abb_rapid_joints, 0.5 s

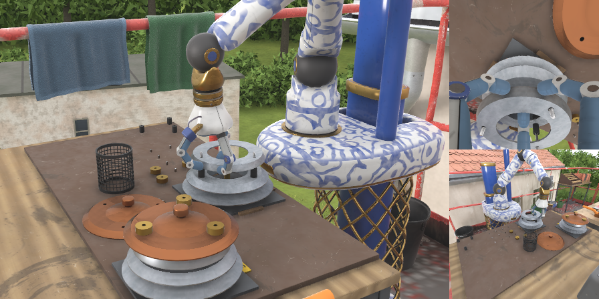R joints -63 35 -53 109 32 59 79, 443 153 904, -8 -3 -100, 9 -100 2, 43, tips 0 -29 132, 24 14 132, -27 15 133. Torso joints 494. Base. Camera 955 1092 1361, -46 -81 -36, -87 50 0
MoveAbsJ [-62.7,34.7,-53.4,108.6,31.9,58.8,79.2], vmax, fine, tool0;
g_MoveTo 42.7;
Set_thumb [0.0,-29.1,132.3];
Set_index [24.3,14.0,131.9];
Set_middle [-27.0,14.8,132.8];
Set_torso [493.9];
Set_base [0.0,0.0,0.0];

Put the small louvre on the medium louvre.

MoveAbsJ [-61.1,36.6,-51.3,109.4,33.7,56.3,77.4], vmax, fine, tool0;
g_MoveTo 27.8;
Set_thumb [0.0,-26.7,131.1];
Set_index [18.4,14.4,129.8];
Set_middle [-18.6,10.2,128.3];
Set_base [0.0,-0.1,0.0];
